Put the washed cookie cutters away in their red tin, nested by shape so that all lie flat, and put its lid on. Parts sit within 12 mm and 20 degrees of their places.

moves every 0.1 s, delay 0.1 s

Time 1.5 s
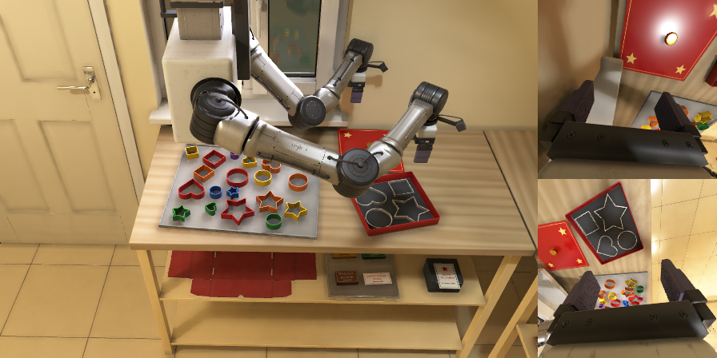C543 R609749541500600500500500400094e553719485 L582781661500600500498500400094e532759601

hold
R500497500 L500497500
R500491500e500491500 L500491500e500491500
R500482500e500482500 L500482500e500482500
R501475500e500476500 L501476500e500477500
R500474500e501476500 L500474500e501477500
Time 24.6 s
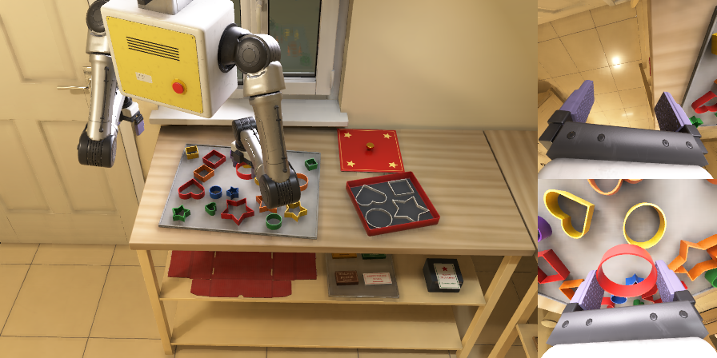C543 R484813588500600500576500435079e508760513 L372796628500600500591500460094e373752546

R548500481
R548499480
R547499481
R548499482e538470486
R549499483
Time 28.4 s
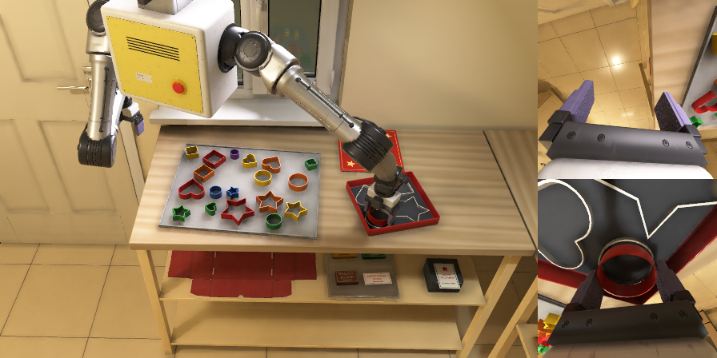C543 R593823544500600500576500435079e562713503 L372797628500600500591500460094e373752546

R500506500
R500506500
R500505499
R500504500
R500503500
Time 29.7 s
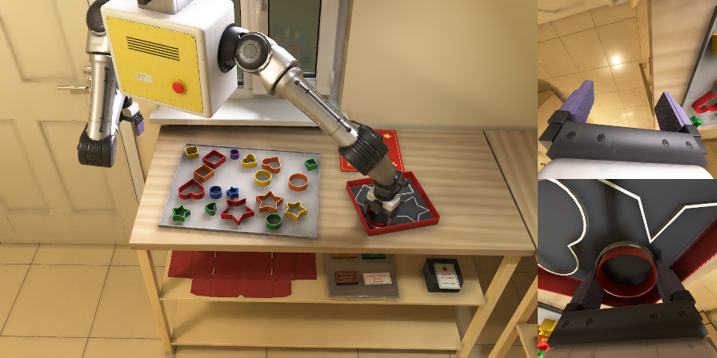C543 R593827544500600500576500435079e561717504 L372797628500600500591500460094e373752546

hold
hold
R500498500
R500493500
R500487500
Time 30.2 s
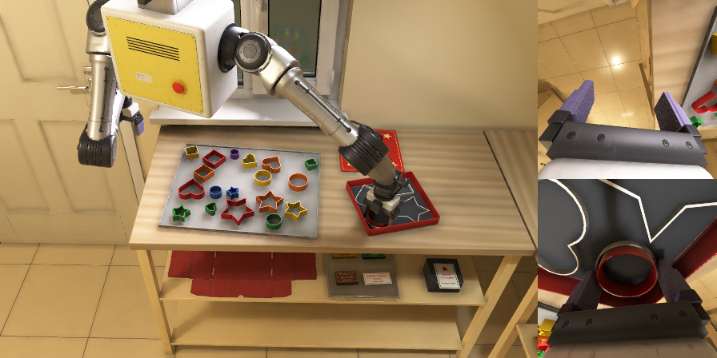C543 R593826544500600500576500435088e561717504 L372796628500600500591500460094e373752546

R500480500
R495477503500499500497
R484477510
R472482518500498500500
R464490524500497500497
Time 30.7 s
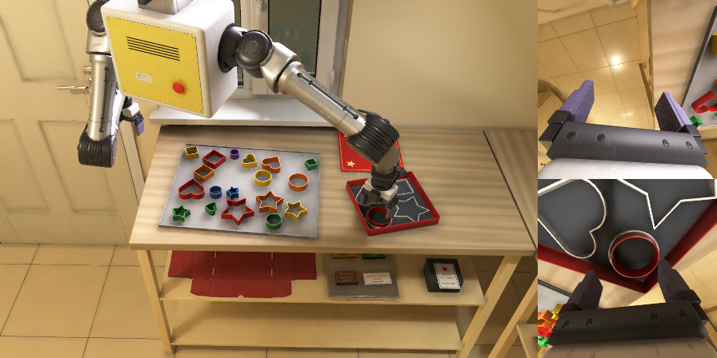C543 R589815547501600500577499436085e565706502 L372797628500600500591500460094e373752546

R459496527500497501500
R457499528500497501500
R458500527500497500500
R458501527500497500500
R458502527500496500500
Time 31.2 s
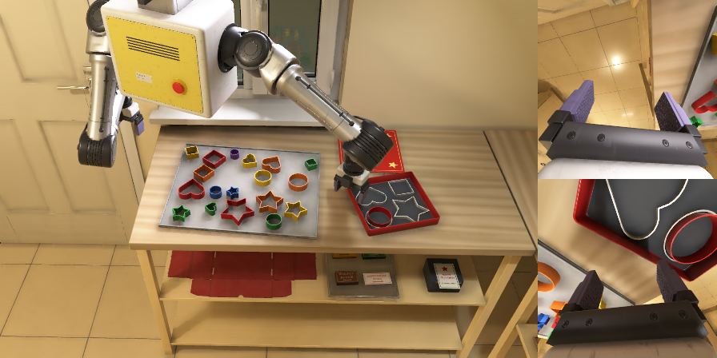C543 R567814561501600500581499441083e562711501 L372797628500600500591500460094e373752546

R458502528501496500500
R457501527501497501500
R457500525500497501500
R459499524500497500500
R463500524500497500500
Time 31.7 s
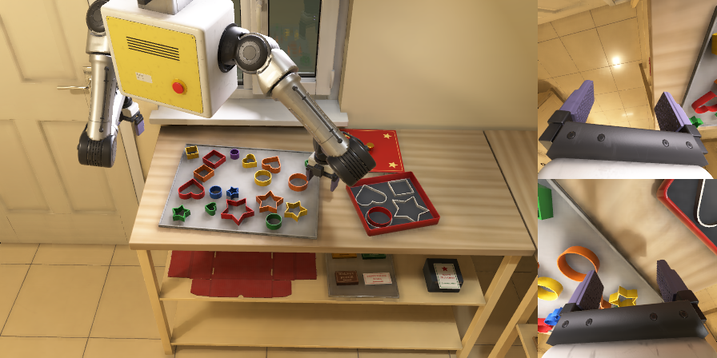C543 R545814575500600500584500446083e554727504 L372797628500600500591500460094e373752546

R468502522500497500500
R473504518
R477506514500499500500
R483509511500499501500
R489510509500499501500
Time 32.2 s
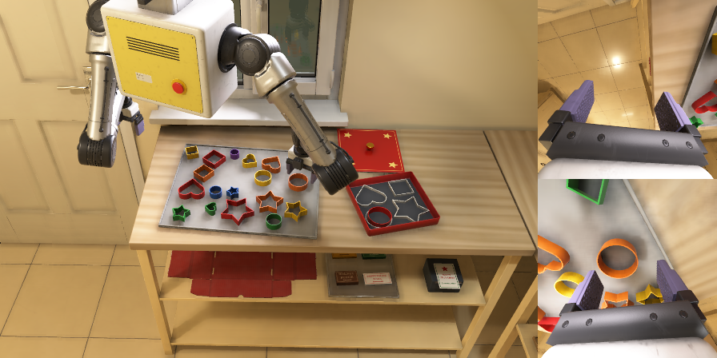C543 R529816585501600500586500449083e545741510 L372797628500600500591500460094e373752546

R494509504500499500500
R497507501
hold
hold
hold
